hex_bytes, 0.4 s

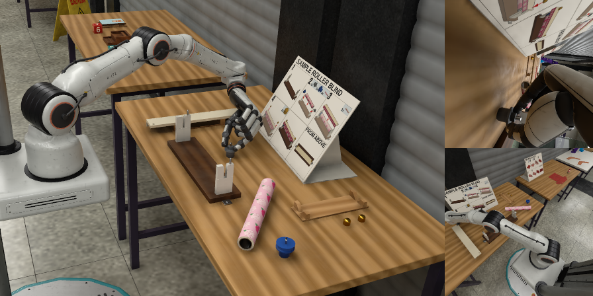R 77 835 1598, -45 57 -69, 83 -3 -56, 10, tips 21 40 177, 22 83 179, 9 62 105, -14 57 94, -31 55 85. Base. Camera 879, 2 47 88, 100 -5 0

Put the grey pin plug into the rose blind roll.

7F97F87F8800800800FFF8058837E881678A7D58017FF7DC8018047DC80980D7D9800800800
